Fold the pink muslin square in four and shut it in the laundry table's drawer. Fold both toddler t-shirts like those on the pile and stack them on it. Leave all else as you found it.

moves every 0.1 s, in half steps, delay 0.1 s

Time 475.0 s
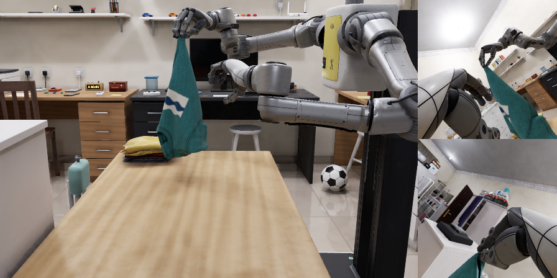C515 R476503597449567447451426454000t517543635i525554636m506551636r489551632e534517719 L512545540458566563537575446050t513482634i525416635m507416635r489416631e621549475

Rt502517494
Rt502517494
Rt502517494
Rt502517494
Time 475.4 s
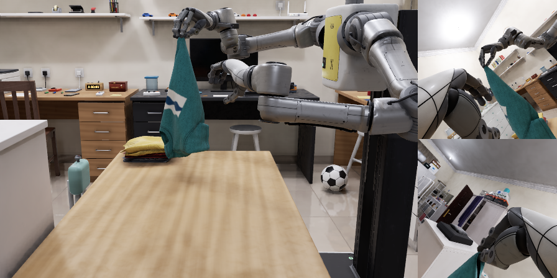C515 R476503597449567447451426454000t517543635i525554636m506551636r489551632e534517719 L512545540458566563537575446050t513482634i525416635m507416635r489416631e621549475

Rt502517494
Rt502517494
Rt502517494
Rt502517494
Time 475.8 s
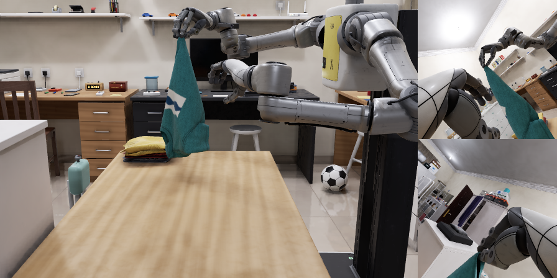C515 R476503597449567447451426454000t517543635i525554636m506551636r489551632e534517719 L512545540458566563537575446050t513482634i525416635m507416635r489416631e621549475

Rt502517494
Rt502517494
Rt502517494
Rt502517494
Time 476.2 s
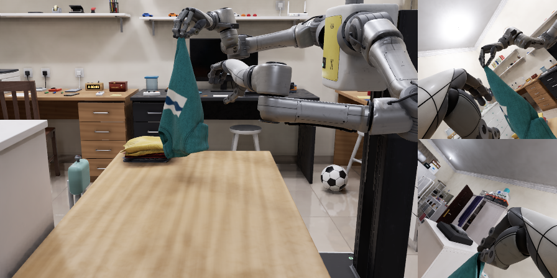C515 R476503597449567447451426454000t517543635i525554636m506551636r489551632e534517719 L512545540458566563537575446050t513482634i525416635m507416635r489416631e621549475

Rt502517494
Rt502517494
Rt502517494
Rt502517494
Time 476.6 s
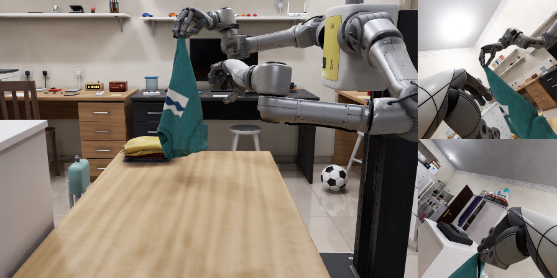C515 R476503597449567447451426454000t517543635i525554636m506551636r489551632e534517719 L512545540458566563537575446050t513482634i525416635m507416635r489416631e621549475

Rt502517494
Rt502517494
Rt502517494
Rt502517494
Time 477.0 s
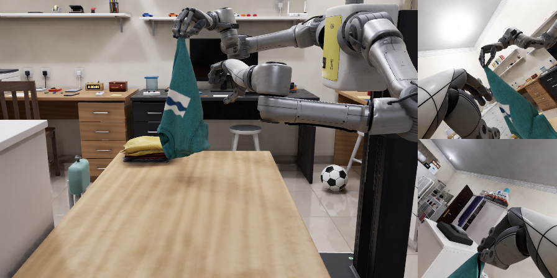C515 R476503597449567447451426454000t517543635i525554636m506551636r489551632e534517719 L512545540458566563537575446050t513482634i525416635m507416635r489416631e621549475

Rt502517494
Rt502517494
Rt502517494
Rt502517494
Rt502517494
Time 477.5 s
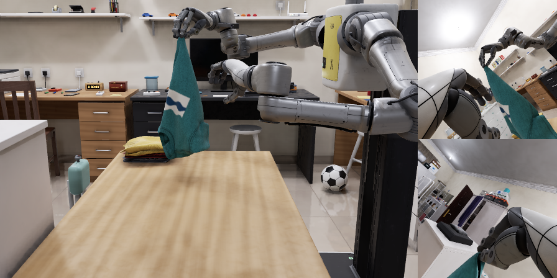C515 R476503597449567447451426454000t517543635i525554636m506551636r489551632e534517719 L512545540458566563537575446050t513482634i525416635m507416635r489416631e621549475

Rt502517494
Rt502517494
Rt502517494
Rt502517494
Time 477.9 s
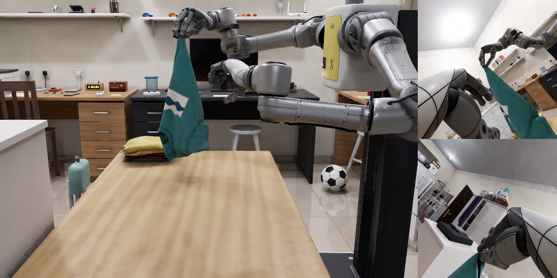C515 R476503597449567447451426454000t517543635i525554636m506551636r489551632e534517719 L512545540458566563537575446050t513482634i525416635m507416635r489416631e621549475

Rt502517494
Rt502517494
Rt502517494
Rt502517494
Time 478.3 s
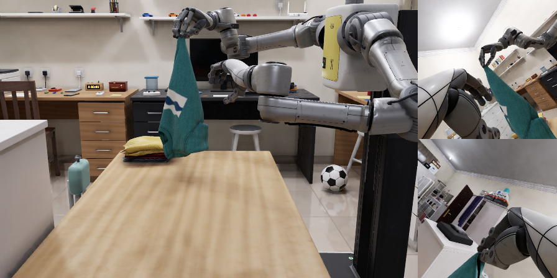C515 R476503597449567447451426454000t517543635i525554636m506551636r489551632e534517719 L512545540458566563537575446050t513482634i525416635m507416635r489416631e621549475

Rt502517494
Rt502517494
Rt502517494
Rt502517494 B500503500
Rt502517494 B500511500
Rt502517494 B500521500
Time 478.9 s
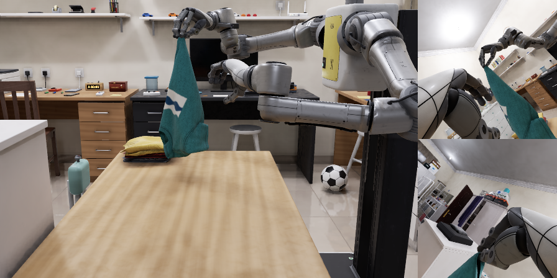C515 R476503597449567447451426454000t517543635i525554636m506551636r489551632e534517719 L512545540458566563537575446050t513482634i525416635m507416635r489416631e621549474

Rt502517494 B500530501
Rt502517494 B500539501
Rt502517494 B499547501
Rt502517494 B499554501
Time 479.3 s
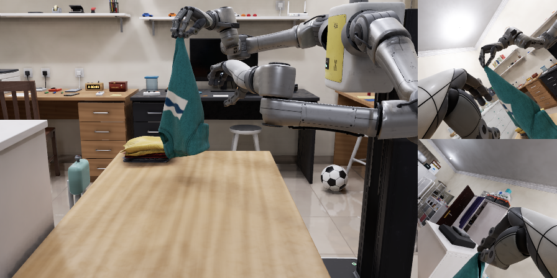C515 R476503583449567447451426454000t517543635i525554636m506551636r489551632e533517707 L512545526458566563538575446050t513482634i525416635m507416635r489416631e621549462

Rt502517494 B500558501
Rt502517494 B500562501
Rt502517494 B500564501
Rt502517494 B500565501
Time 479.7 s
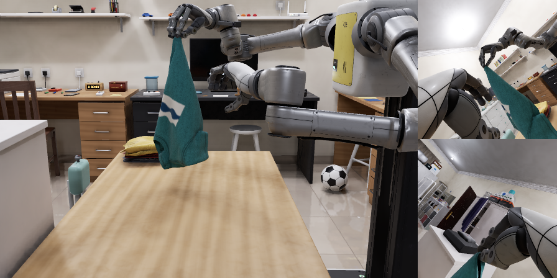C515 R476503557449567447451426453000t517543635i525554636m506551636r489551632e533517682 L512545500458566563538575446050t513482634i525416635m507416635r489416631e621549438

Rt502517494 B499563501
Rt502517494 B499560501
Rt502517494 B500556501
Rt502517494 B500550501
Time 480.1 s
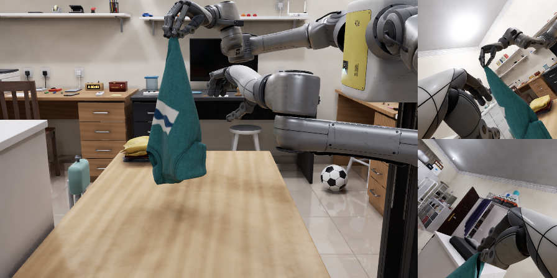C515 R476503529449567447452426453000t517543635i525554636m506551636r489551632e532517655 L512545473458566563538575446050t513482634i525416635m507416635r489416631e621549411

Rt502517494 B500543501
Rt502517494 B500534501
Rt502517494 B500525500
Rt502517494 B499515500
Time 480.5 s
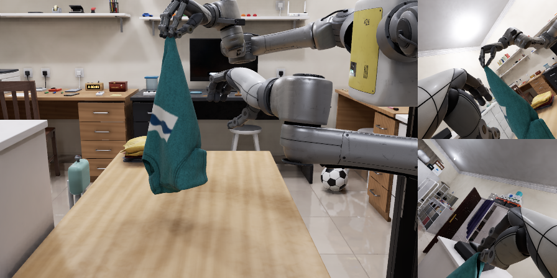C515 R475503512449568447452426453000t517543635i525554636m506551636r489551632e532517636 L511545455458566563538575446050t513482634i525416635m507416635r489416631e621549392

Rt502517494
Rt502517494
Rt502517494
Rt502517494
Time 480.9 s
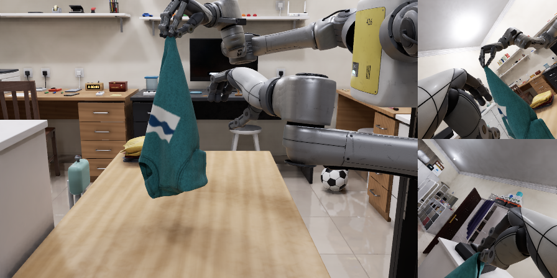C515 R476503511449567446452426453000t517543635i525554636m506551636r489551632e532517633 L512545454458566562538575446050t513482634i525416635m507416635r489416631e621549388

Rt502517494
Rt502517494
Rt502517494
Rt502517494
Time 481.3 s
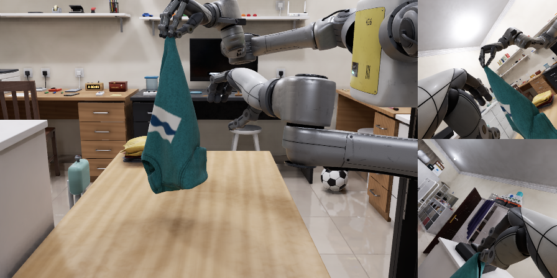C515 R475503510449567446452426453000t517543635i525554636m506551636r489551632e532517632 L512545453458566562538575446050t513482634i525416635m507416635r489416631e621549389

Rt502517494
Rt502517494
Rt502517494
Rt502517494
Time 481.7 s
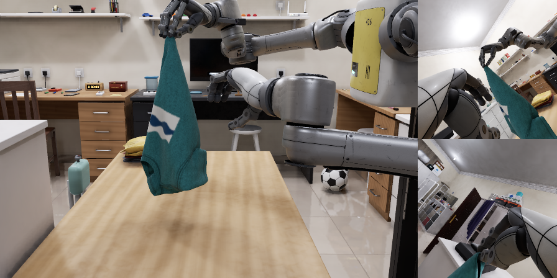C515 R475503510449567446452426453000t517543635i525554636m506551636r489551632e532517632 L512545453458566562538575446050t513482634i525416635m507416635r489416631e621549389

Rt502517494
Rt502517494
Rt502517494
Rt502517494
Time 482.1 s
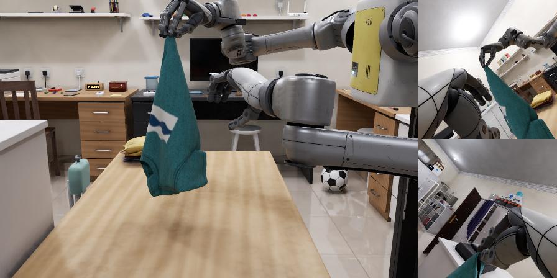C515 R475503510449567446452426453000t517543635i525554636m506551636r489551632e532517632 L512545453458566562538575446050t513482634i525416635m507416635r489416631e621549389

Rt502517494
Rt502517494
R502498504500504500500t502517494 L502498504
R502498507500508500500t502517494 L501498508497500500500t500499500i500501500m500501500r500501500
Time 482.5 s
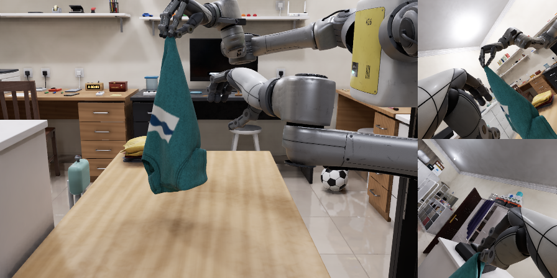C515 R475503510449567447451426453000t517543635i525554636m506551636r489551632e532517632 L512545453458566562538575446050t513482634i525416635m507416635r489416631e621549389

R500498510501512498500t502517494 L501498511494500501500
R499498512502514497500t502517494 L503496512493502502500
R499498512502516497500t502517494 L503496512493502502500
R499500512502518497500t502517494 L502498514493502502500
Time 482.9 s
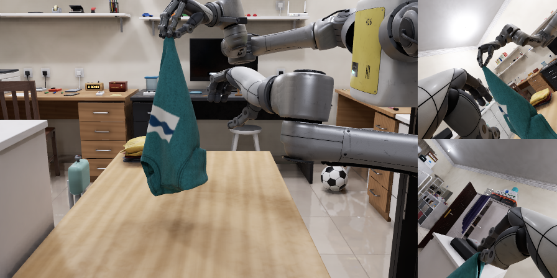C515 R474503512446569452446427457000t517543635i526554636m506551636r489551632e531517631 L512545455458568560537574443048t513481634i525417635m507417635r489417631e620547388

R497500510502518497500t502517494 L502498514493500502500
R496500512502520497500t502517494 L501498516492500501500i500501500m500501500r500501500
R497498513502520497500t502517494 L501498516492502501500
R496498515501520496500t502517494 L499496514492502501500t500499500
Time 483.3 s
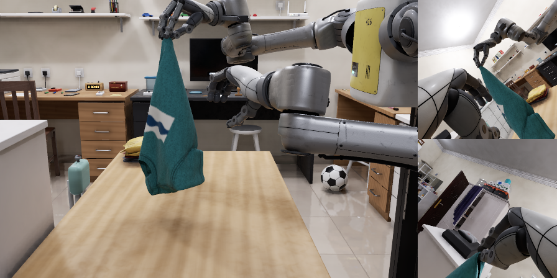C515 R473504515441571461439430464000t517543635i526554636m506551636r489551632e530517628 L511545458458571557536571439048t513481634i525418635m507418635r489417631e619545387

R496500515502522494500t502517494 L501496516492502501500
R495500516502524494500t502517494e488484476 L501496518492502501500
R495500516502524494500t502517494 L501496518492502504500
R495498516503524492500t502517494 L501496518492502504500t500499500i500501500
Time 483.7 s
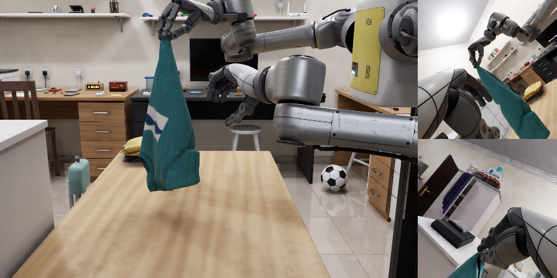C515 R471504518439574471431433474000t517543635i526554636m506551636r489551632e528515624 L511545461458574553534567434046t513481634i525418635m507418635r489417631e616541385

R494500518503526492500t502517494 L502496520490502503500m500501500r500501500
R494498518503526492500t502517494 L502496520492502501500
R494498518503526492500t502517494 L500496520492502504500
R492498517502526491500t502517494 L498498522492502504500
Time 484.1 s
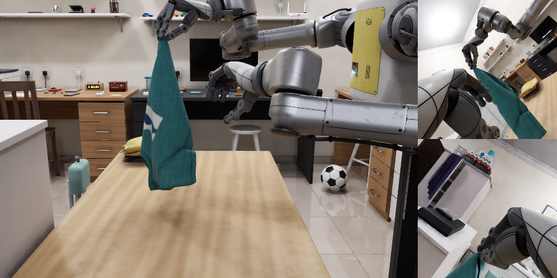C515 R469505523439578484424437486000t517543635i526554636m506551636r489551632e526513619 L510545464457576549532563430045t514480634i525419635m507419635r489418631e613537383

R491500518501528493500t502517494 L500498523492502504500
R494500518502528494500t502517494e490486467 L500500523492502504500
R494498518502526494500t502517494 L500498526491502505500
R492498519503526492500t502517494 L498496529491502505500t500499500i500501500
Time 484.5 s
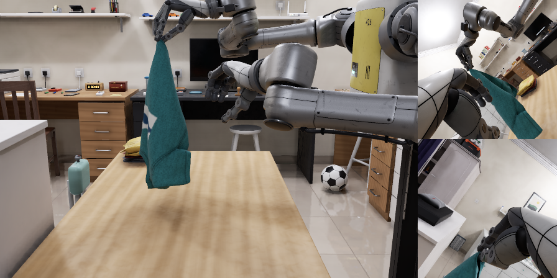C515 R467506527441581496419441501000t517544635i526554636m506551636r489551632e524511612 L509545468456578545529560425045t514480634i525419635m507419635r489418631e609533383

R492500519501526493500t502517494 L498498532491504505500m500501500r500501500
R494500518501526493500t502517494 L498500532489504507500
R494498518501526493500t502517494 L497500530489504507500
R494498518501526496500t502517494 L498498529489504507500
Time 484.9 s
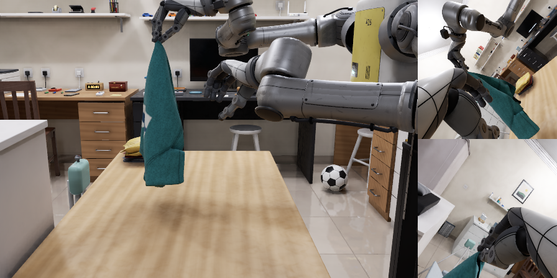C515 R465506531447584507417446516000t517544635i526554636m506551636r489551632e522509606 L508545474453579540525555420043t514479634i525420635m507420635r489419631e603529382

R492498517499524494500t502517494e495486474 L498498532488504509500
R491498515499524494500t502517494e496440492 L497500536488504509500
R491500518498526493500t502517494e498396503 L496500538490504510500
R492498524496528495500t502517494e502390504 L495500536490506510500t500499500i500501500
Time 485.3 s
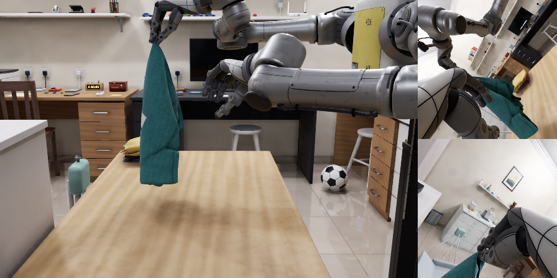C515 R463507535452586516419450531000t517544635i526554636m506551636r489551632e521504602 L506545481449579535520550415043t514479634i525420635m507420635r489419631e596524382

R492498524495526494500t502517494e506406492 L495500536490506510500r500501500
R492496519496526492500t502517494e507424485 L496498538488506509500
R492498519496526492500t502517494e507440478 L498502539488504509500e456486511
R491496518495526494500t502516494e508444476 L498500539490504510500
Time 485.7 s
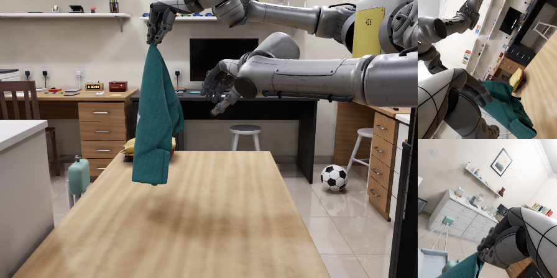C515 R461508540460589522425454548000t517544635i526555636m506551636r489551632e522483601 L505546488445578530513544411042t514478634i525421635m507420635r489420631e588520384

R492498519495526494500t502516494e508454476 L496500540490506510500m500501500
R494498518495524494500t502516494e507464478 L496498540490506510500
R494498518495524494500t502516494e506474477 L498498542487506510500
R494498518494524495500t502516494e506476477 L498498542487506510500t500499500i500501500
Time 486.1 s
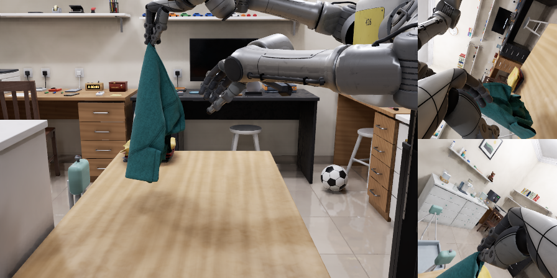C515 R459508544469591526433460563000t517544635i526555636m506551635r489551632e524473597 L503546496440576527507538408041t514478634i525421635m507421635r489420631e579518387

R494498518494522495500t502516494e506478477 L496500540490504510500r500501500
R494496518495522496500t502516494e506482477 L499502540490504510500
R494496518497520498500t502516494e502488474 L500502538490506510500
R495498516497518498500t502516494e503490477 L499502537489506511500t500499500m500501500
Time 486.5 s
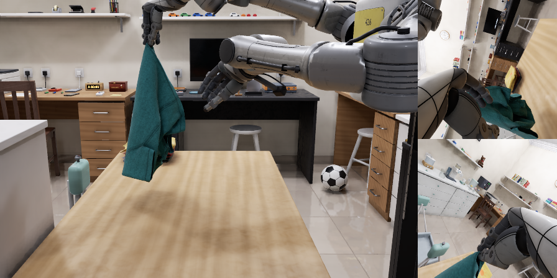C515 R458508548476593527444464575000t517544635i526555636m506551635r489551632e525468593 L502547504436573522501530405040t514478634i525422635m507421635r489421631e570519392

R496500515495518496500t502516494e503492477 L498502539490506510500
R496500515495518496500t502516494e503492477 L498502539490506510500
R496500515497518498500t502516494e503494477 L497502536490504510500
R497498513497516500500t502516494e503494477 L497502536490504510500
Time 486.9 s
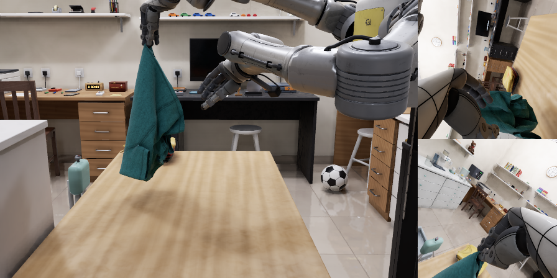C515 R457509551483595527454468583000t517544635i526555636m506551635r489551632e526465589 L500548511431570520495522403039t514477634i525422635m507422635r489421631e562522397

R499498512497514500500t502516494e503496480 L499502534490504510500
R500498510498510499500t502516494e502496481 L499500534491506508500
R501500506498506499500t502516494e504494485 L500500533491506508500
R502502504t502516494e503494490 L498500532491504508500t500499500i500501500
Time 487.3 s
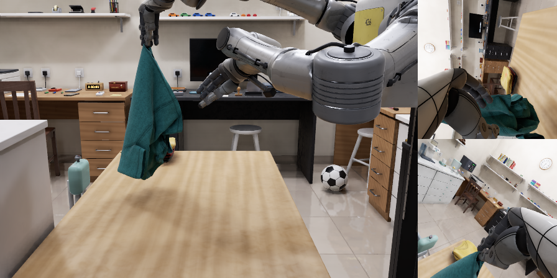C515 R456509553486595527461470587000t517544635i526555636m506551635r489551632e527464586 L499548518427566518490515402039t514477634i525422635m507422635r489421631e555525403

R504508505t502516494e502496491 L497500530491504508500m500501500r500501500
R504514505t502516494e502498491 L498500529491504508500
R503516502t502516494e500502490 L499500527492504507500
R504518501t502516494e500502490 L498500526494504508500
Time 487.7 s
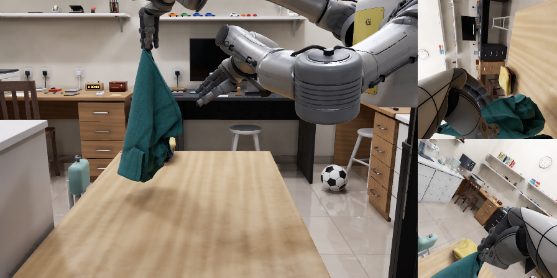C515 R456512553486595527462470587000t517544635i526555636m506551635r489551632e528461585 L497548524424563516486508401037t514476634i525422635m507423635r489422631e550526409

R504518501t502516494e500502490 L497500523494502508500
R503518502t502516494e500502487 L498500522494502505500
R502518501t502516494e500502487 L501500521495502504500
R502518501t502516494e500504487 L501500518496502505500t500499500
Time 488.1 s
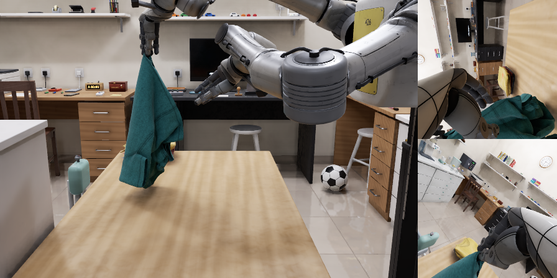C515 R456516553486595527462470587000t517544635i526555636m506551635r489551632e528461583 L496549528422560514484503401037t514476634i525423635m507423635r489422631e546527414

R503514502t502516494e500502487 L501500516496502505500i500501500r500501500
R504510501t502516494e501500488 L500500513496502505500
R503504502t502516494e502500491 L501498508
Rt502516494
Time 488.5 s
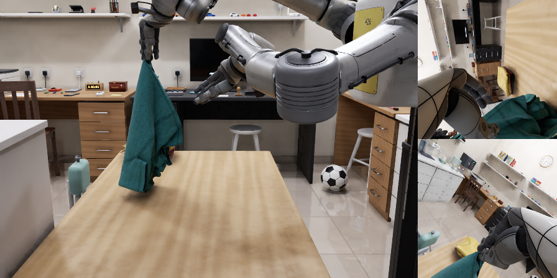C515 R456520553486595527462470587000t517544635i526555636m506551635r489551632e529460581 L496549531420558514483500401036t514475634i525423635m507423635r489423631e543527417

Rt502516494
Rt502516494
Rt502516494
Rt502516494
Rt502516494
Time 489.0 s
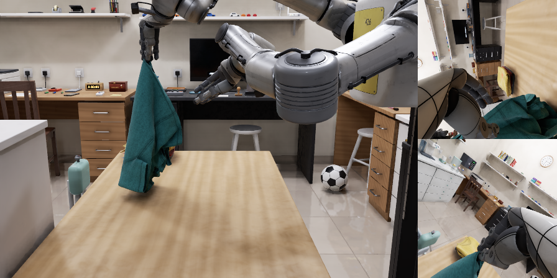C515 R456520553486595527462470587000t517544635i526555636m506551635r489551632e529459581 L496549531420558514483500401036t514475634i525423635m507423635r489423631e543527417

Rt502516494
Rt502516494
Rt502516494 L499502512498496499500
Rt502516494 L495506526498488496500
Rt502516494 L490510543499480494500e474544563
Rt502516494 L484512553501474493500e476572590
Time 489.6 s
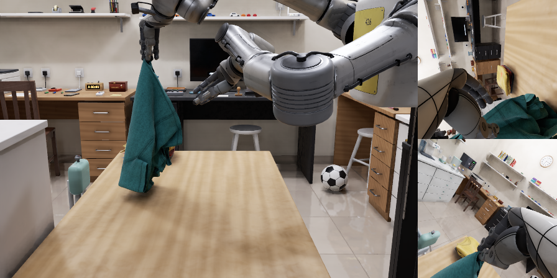C515 R456520553486595527462470587000t517544635i526555636m506551635r489551632e529459581 L495550533420559511487500401036t514475634i525423635m507423635r489423631e541529421

Rt502516494 L482512559501470493500e482588608
Rt502516494 L482514562501468493500e482572610
R504498501t502516494 L482516559501468493500
Rt502516494 L481516554501472493500
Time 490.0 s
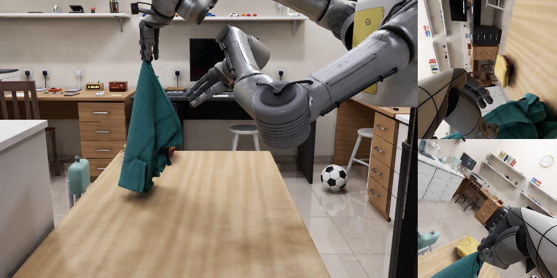C515 R456520553486595527462470587000t517544635i526555636m506551635r489551632e529459581 L491553544423564495507500400036t514475634i525424635m507423635r489423631e537544441

Rt502516494 L480514545499478494500
Rt502516494 L481514534500484497500
Rt502516494 L484514521498490499500
Rt502516494 L484512508500496500500
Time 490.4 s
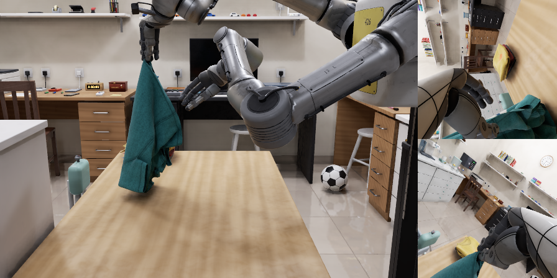C515 R456520553486595527462470587000t517544635i526555636m506551635r489551632e529459581 L486557553429568482524500403036t514475634i525424635m507423635r489423631e534548457

Rt502516494 L484512501
Rt502516494 L484514498
Rt502516494 L482516496
Rt502516494 L484514495e501498493
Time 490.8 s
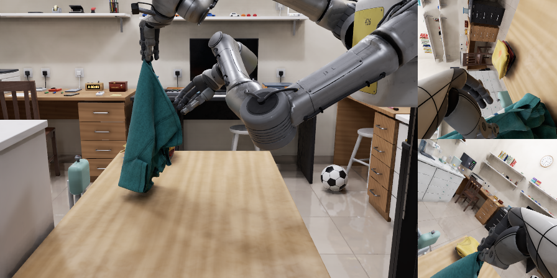C515 R456520553486595527462470587000t517544635i526555636m506551635r489551632e529459581 L482560553429568481526499403036t514475634i525423635m507423635r489423631e534549458

Rt502516494 L486514495
Rt502516494 L489512494
Rt502516494 L489512494
Rt502516494 L491508495
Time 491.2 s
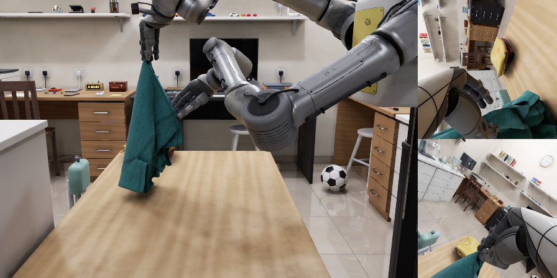C515 R456520553486595527462470587000t517544635i526555636m506551635r489551632e529459581 L479564552429568481526499403036t514475634i525423635m507423635r489423631e535549456

Rt502516494 L496504499
Rt502516494
Rt502516494
Rt502516494 L502498501
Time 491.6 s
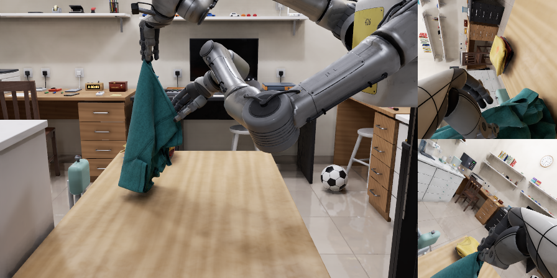C515 R456520553486595527462470587000t517544635i526555636m506551635r489551632e529459581 L477565552429568481526500403036t514475634i525424635m507423635r489423631e535550456

Rt502516494
Rt502516494 Lt501497500i500503500m500503500r500503500
Rt502516494 L503498500t500496499i500502500m500501500
Rt502516494 Lt501491498i500504499m500502499
Rt502516494 L503500500t500499500i500501500m500502500
Rt502516494 Lt500499500i500503500m500504500r500503500
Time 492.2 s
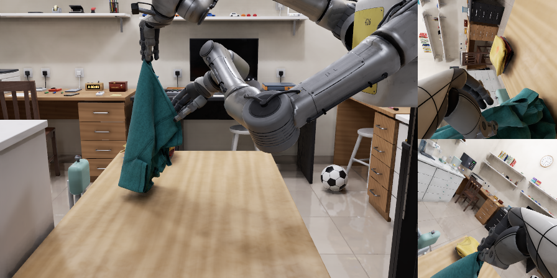C515 R456520553486595527462470587000t517544635i526555636m506551635r489551632e529459581 L477565551429568481526500403027t515469633i525427635m507425635r489426631e535550456

Rt502516494 L503498500t500501501
Rt502516494 L501498498t500497500i500504500m500504500r500505500
Rt502516494 Li500504500m500504500r500504500
Rt502516494 L501500498t501496500i500504500m500504500r500505500
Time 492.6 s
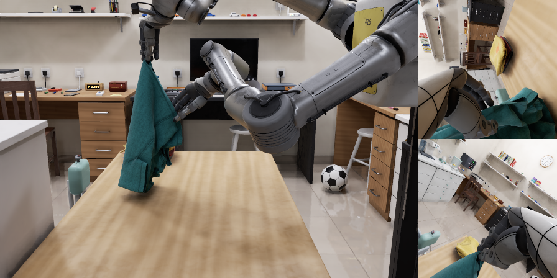C515 R456520553486595527462470587000t517544635i526555636m506551635r489551632e529459581 L477565551429568481526500403023t515469634i525430635m507429635r489430631e535550455

Rt502516494 L502500497i500504500m500504500r500504500
Rt502516494 L502500497t500497500i500504500m500504500r500505500
Rt502516494 L501498498t500497500i500504500m500504500r500504500
Rt502516494 Lt501497500i500504500m500504500
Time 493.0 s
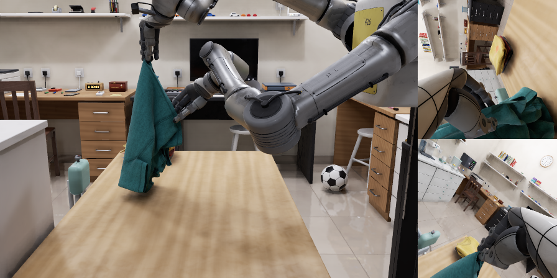C515 R456520553486595527462470587000t517544635i526555636m506551635r489551632e529459581 L477566550429568481526500403014t516465634i525435635m507434635r489436631e535550455

Rt502516494 Lt501497500i500505500m500504500r500505500
Rt502516494 Lt501497500i500505500m500504500r500505500
Rt502516494 L502500501t500497500i500505500m500504500r500505500
Rt502516494 Lt500497500i500505500m500504500r500505500
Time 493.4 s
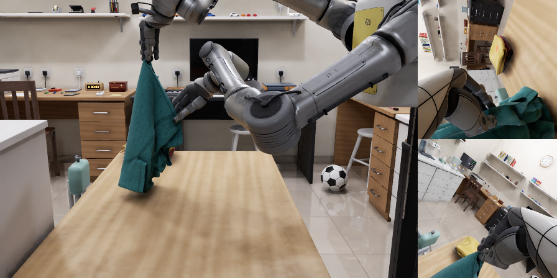C515 R456520553486595527462470587000t517544635i526555636m506551635r489551632e529459581 L477566550429568481526500403005t517461634i525441635m507439635r489441631e535550455

Rt502516494 Lt500497500i500505500m500504500r500505500
Rt502516494 Lt501497500i500505499m500505500r500505500
Rt502516494 Lt501496500i500505499m500505500r500504500
Rt502516494 Lm500505500
